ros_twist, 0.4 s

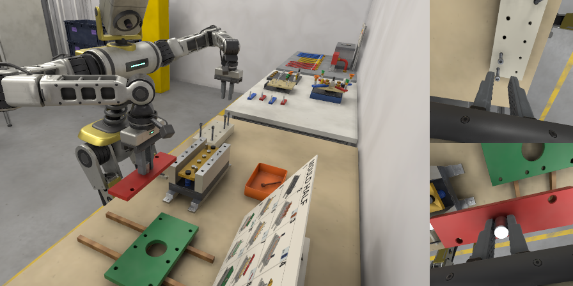R 412 -320 1030, 0 -1 -100, 6 -100 1, 19. L 351 283 1045, 0 0 -100, -100 -3 0, 22. Base. Camera 832 -778 1436, -39 79 -47, 88 47 6

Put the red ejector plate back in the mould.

right_twist: {linear: {x: 0.032, y: 0.220, z: -0.010}, angular: {x: 0.01, y: 0.00, z: 0.02}}
right_gripper: {position: 0.008}
left_twist: {linear: {x: 0.000, y: 0.000, z: 0.000}, angular: {x: 0.00, y: 0.00, z: 0.00}}
left_gripper: {position: 0.022}
cmd_vel: {linear: {x: 0.000, y: 0.000}, angular: {z: 0.000}}
